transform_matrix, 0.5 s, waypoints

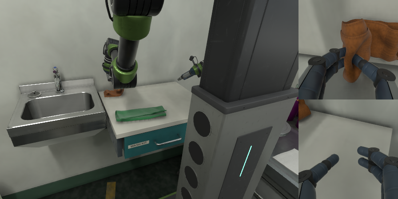R 483 -233 949, 70 32 -64, 42 -91 0, 34, tips 0 -26 146, 12 25 147, -12 25 147. L 669 122 899, 5 -40 -91, 25 89 -38, 3, tips 0 13 146, 12 -7 149, -12 -8 148. Base. Camera -397 396 1337, 81 -38 -46, -41 -91 4
right matrix: 0.581 0.421 0.697 0.483 0.273 -0.907 0.321 -0.233 0.767 0.004 -0.642 0.949; gripper: 0.034; thumb: 0.000 -0.026 0.146; index: 0.012 0.025 0.147; middle: -0.012 0.025 0.147
left matrix: -0.968 0.248 0.049 0.669 0.209 0.892 -0.401 0.122 -0.143 -0.378 -0.915 0.899; gripper: 0.003; thumb: 0.000 0.013 0.146; index: 0.012 -0.007 0.149; middle: -0.012 -0.008 0.148
base: 0.000 0.000 0.000

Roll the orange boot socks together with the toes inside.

right matrix: 0.581 0.421 0.697 0.483 0.273 -0.907 0.320 -0.233 0.767 0.004 -0.642 0.950; index: 0.012 0.024 0.147
left matrix: -0.988 0.144 0.056 0.668 0.064 0.712 -0.699 0.182 -0.140 -0.687 -0.713 0.870; gripper: 0.000; thumb: 0.000 0.000 0.140; index: 0.012 0.004 0.143; middle: -0.012 0.003 0.143
